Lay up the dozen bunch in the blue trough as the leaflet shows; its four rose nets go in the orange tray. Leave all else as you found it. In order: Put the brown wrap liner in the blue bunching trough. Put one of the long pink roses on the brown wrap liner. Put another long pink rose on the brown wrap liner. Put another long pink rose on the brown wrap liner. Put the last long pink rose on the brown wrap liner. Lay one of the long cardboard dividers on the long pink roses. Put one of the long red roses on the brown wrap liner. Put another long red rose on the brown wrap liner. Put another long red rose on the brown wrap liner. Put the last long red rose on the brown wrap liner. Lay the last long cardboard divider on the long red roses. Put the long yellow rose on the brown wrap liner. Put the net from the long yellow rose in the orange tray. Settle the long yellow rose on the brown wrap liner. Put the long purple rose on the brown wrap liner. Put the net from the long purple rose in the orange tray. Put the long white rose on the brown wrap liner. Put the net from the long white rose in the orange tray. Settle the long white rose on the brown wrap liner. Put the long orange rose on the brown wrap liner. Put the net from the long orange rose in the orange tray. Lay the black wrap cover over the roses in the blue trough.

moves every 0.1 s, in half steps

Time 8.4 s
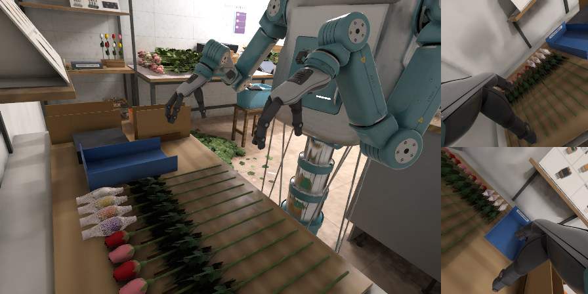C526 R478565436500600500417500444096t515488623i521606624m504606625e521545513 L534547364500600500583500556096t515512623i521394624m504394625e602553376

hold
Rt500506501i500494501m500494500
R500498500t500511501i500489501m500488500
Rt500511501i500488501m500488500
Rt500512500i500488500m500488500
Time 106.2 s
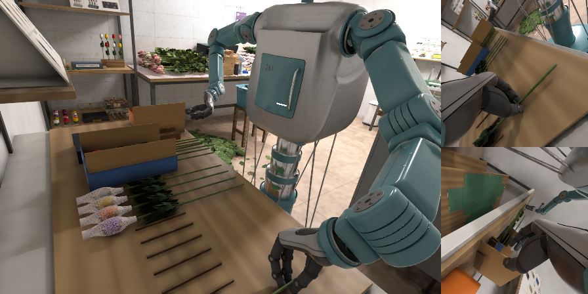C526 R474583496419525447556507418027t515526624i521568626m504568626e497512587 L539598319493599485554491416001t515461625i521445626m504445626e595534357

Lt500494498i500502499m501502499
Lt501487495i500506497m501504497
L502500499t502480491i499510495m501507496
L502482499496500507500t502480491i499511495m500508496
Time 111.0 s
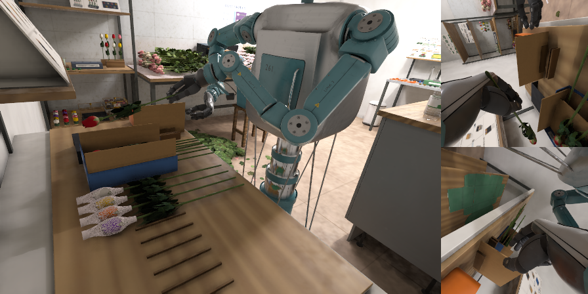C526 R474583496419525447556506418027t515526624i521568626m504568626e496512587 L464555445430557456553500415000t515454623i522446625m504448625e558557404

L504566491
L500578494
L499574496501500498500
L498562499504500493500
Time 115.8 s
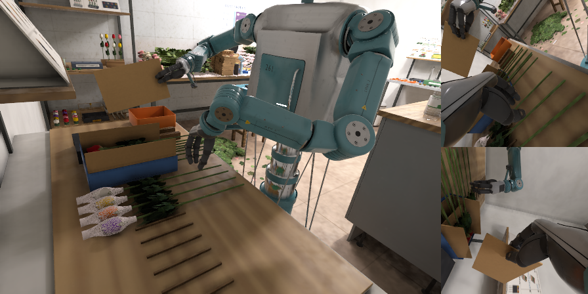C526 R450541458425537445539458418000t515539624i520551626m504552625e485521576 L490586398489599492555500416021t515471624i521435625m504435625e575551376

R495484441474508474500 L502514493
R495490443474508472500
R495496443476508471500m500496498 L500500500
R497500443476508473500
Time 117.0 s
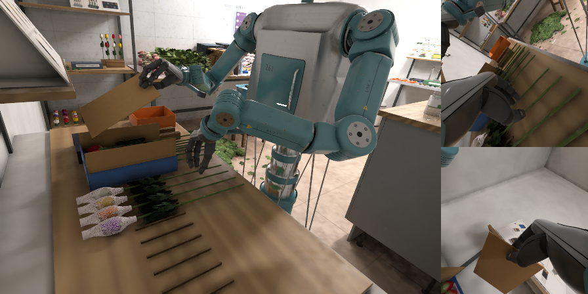C526 R449540422440546434486414452000t514539624i517551626m504551624e492558535 L491588397489599492555499416021t515471624i521435625m504435625e576551376

R499500473486506487500
R500500484492504492500
R500498492t504518493i503484493
hold
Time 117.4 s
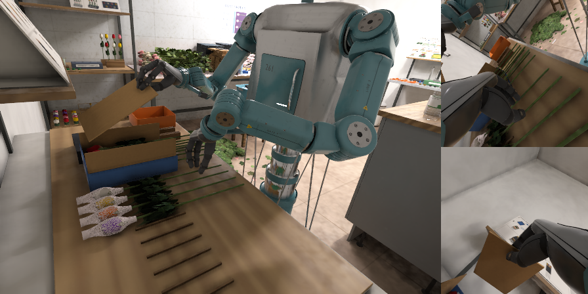C526 R449540418442546433478412458000t514539624i517551625m504551624e495561529 L491588397489599492555499416021t515471624i521435625m504435625e576551376

hold
R499512496502492499500
R497524495506486498500
R492536494505490495500
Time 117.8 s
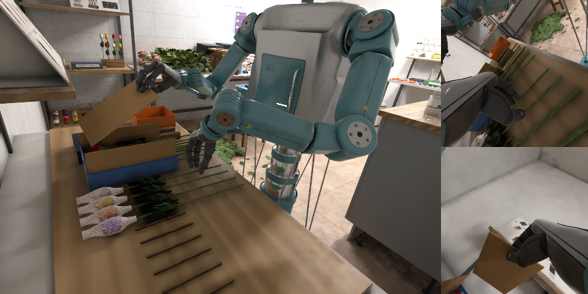C526 R449542418444547431480412456000t514539624i517551625m504551624e493560530 L491588397489599492555499416021t515471624i521435625m504435625e576551376

R489540490503496489500
R489536489500504484500
R487526489497510482500
R490518492496510485500
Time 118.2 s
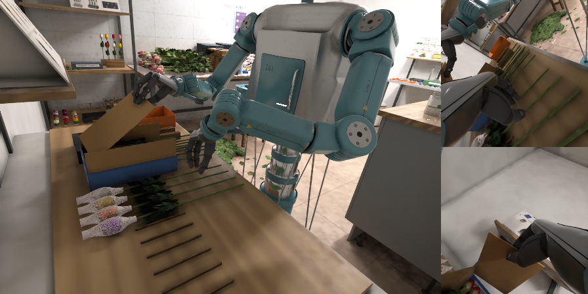C526 R447550416449553432472415455000t514539624i517551625m504551624e495561528 L491588397489599492555499416021t515471624i521435625m504435625e576551376

R493510496497506488500t503518492i502484493
R498504499
Ri500486494
Rt502519493i496494498
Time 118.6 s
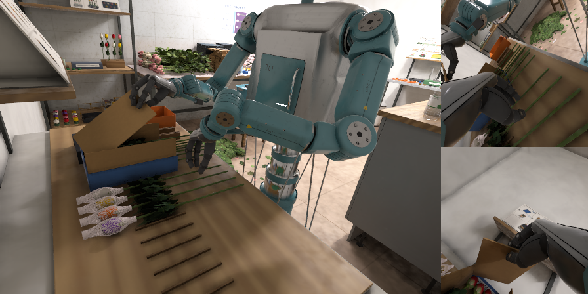C526 R445552415451555433465417457000t514537624i525547625m504553625e496562526 L491588397489599492555499416021t515471624i521435625m504435625e576551376

hold
R502504501t504517494i499490496m501495498
R508520506503504497500t503512496i499491496m500496498
R517540510509508494500t503510497i499493497m500497499
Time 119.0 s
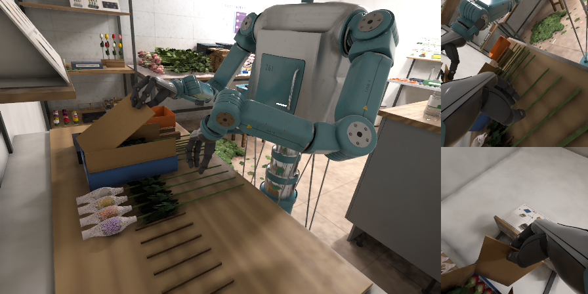C526 R446553415450556434464417457000t514538624i522550626m504553625e498563526 L491588397489599492555499416021t515471624i521435625m504435625e576551376

R526560514513512493500t503509497i499494498
R531574517516516492500t503508497i499495498e548522502
R526576514513516493500t503508498m501498499e551520497
R521570509507512496500t502508498i499496499
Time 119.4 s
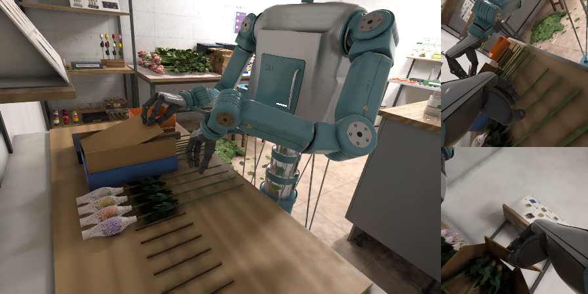C526 R451566419448564444456423454000t514536624i522549625m504552625e507567526 L491588397489599492555499416021t515471624i521435625m504435625e576551376

R515564509505510497500i499498500m500499500
R510560508503510497500t502510497e541512491
R507548504503510497500e523506492
R506534500t501508498i499495499m500498499e509502496
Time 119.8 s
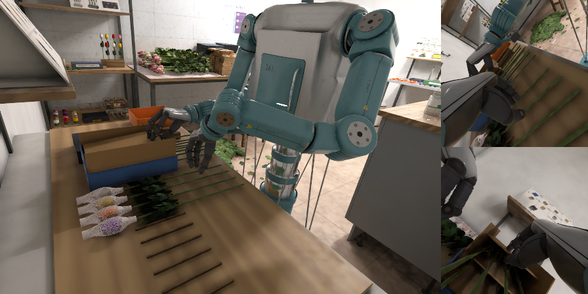C526 R454580421444566449451425456008t515531625i522553627m504555626e517570525 L491588397489599492555499416021t515471624i521435625m504435625e576551376

R504520501t500504499i500498499m500498499e496500501
R500508500501502498500t500502500i500499500m500498499e486498504
Rt500501499i500501500m500499499
Rt500501499i500503500m500501499
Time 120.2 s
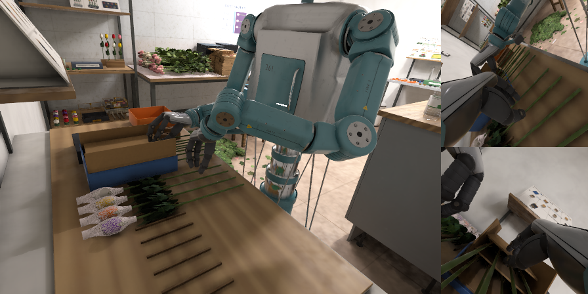C526 R455582421444566451450425456011t515528626i522553626m504556626e516570525 L491588397489599492555499416021t515471624i521435625m504435625e576551376

R500500500t500501499i500504500m500502499
Rt500498499i500510500m500506500
Rt501496499i500514498m500508500
Rt501497499i500515497
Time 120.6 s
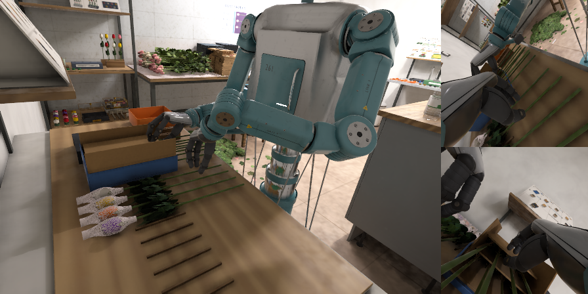C526 R455582421444567451450426456016t515528625i521558627m504559625e516570525 L491588397489599492555499416021t515471624i521435625m504435625e576551376

Rt500501500i500507498
R503498503t500504500i500500501 L499504498
R518498514i500496501 L499518496
R533492522 L497532497502500499500t500499500
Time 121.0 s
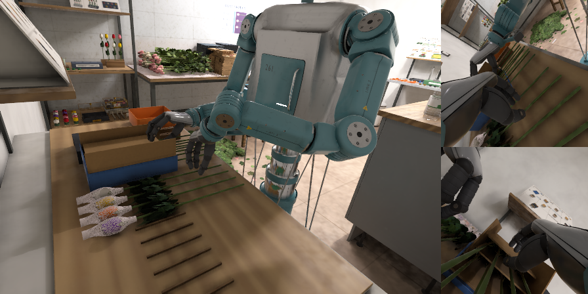C526 R456582422444567451450426456021t515528624i521566626m504564625e517570526 L490589396489599492555499416021t515471624i521435625m504435625e576551376

R539474523 L495538497t500495499i499503499m500501500
R534458520 L495538497t500499500i499500500m500499500
R522446513 L495532497t500494499i500503500m500502500
R510444506e479494508 L498522499t500499501i500501501m500503501
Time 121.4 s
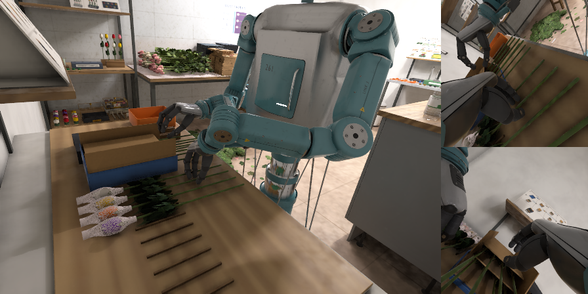C526 R463574426444567451450426456020t515529624i521564625m504564625e519570531 L489597396489599493555500416018t515468624i521437625m504435625e575553378

R505456503 L498512501t500497500i500504500m500504500
R505474503 L500506500t500498501i500504500m500505500
R502488501 L500504500t500496500i500505500m500506500
R500496500 Lt500496500i500505500
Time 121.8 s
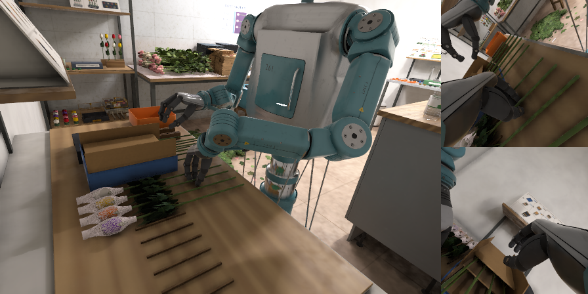C526 R464567427444567451450426456020t515529624i521564625m504564625e516569532 L489598396489599493555500416011t515466624i521440625m504440625e575553379

L502504499t500495500i500505500m500505500
Lt500496500i500506500m500506500
Lt500496500i500506500m500506500
Lt500498499i500503499m500501499
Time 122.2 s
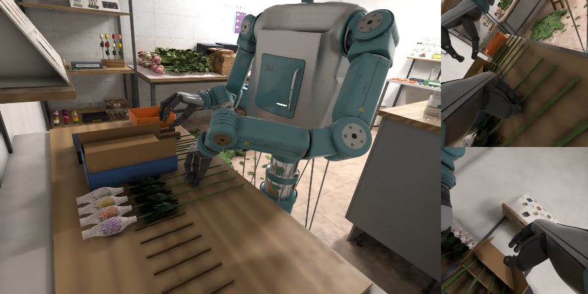C526 R464567427444567451450426456020t515529624i521564625m504564625e516569532 L489598396489599493555500416001t515462625i521445626m504446626e575553379

R495496503501500498500 L501500498498500501500t501490496i500506497m501503497
R483484513506502492500 L504480499494500508500t502483493i499510495m501505496
R467468525510506485500 L502456501488500518500t502481492i499510495m501506496
R452452537515508479500 L501436502484500525500t501487495i499507497m500505498
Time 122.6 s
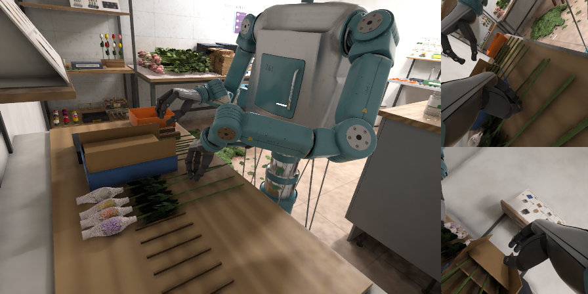C526 R460564430447572455445430454020t515529624i521564625m504564625e511568532 L489594396483598488555500416000t515456622i520449624m504448624e578553377

R439444545519508476500 L497430503481502530500t501493498i500505498m500502500
R431442545522508474500 L492432502478502533500t501498500i500503499m500500501
R430444539526504473500t500498500i500502500m501502500e402448482 L492436500478502535500t501497499
R433450530527494476500e404438488 L491442498480500534500t501496499i500505499m500501500
